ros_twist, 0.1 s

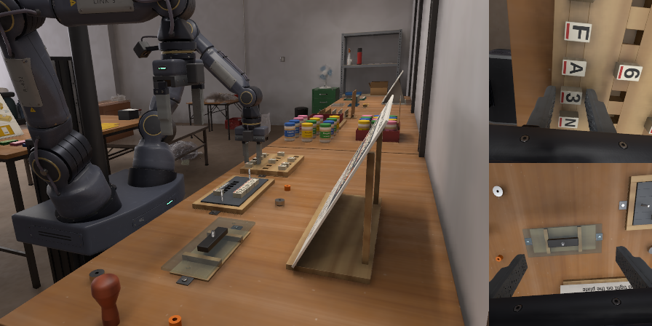R 422 -216 255, 0 0 -100, 0 100 0, 110. L 354 335 34, 0 0 -100, 100 -1 0, 36. Base. Camera 798 -828 361, -37 89 -26, 93 37 -4

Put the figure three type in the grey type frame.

right_twist: {linear: {x: 0.000, y: 0.000, z: 0.000}, angular: {x: 0.00, y: 0.00, z: 0.00}}
right_gripper: {position: 0.110}
left_twist: {linear: {x: 0.000, y: 0.000, z: 0.000}, angular: {x: 0.00, y: 0.00, z: 0.00}}
left_gripper: {position: 0.013}
cmd_vel: {linear: {x: 0.000, y: 0.000}, angular: {z: 0.00}}
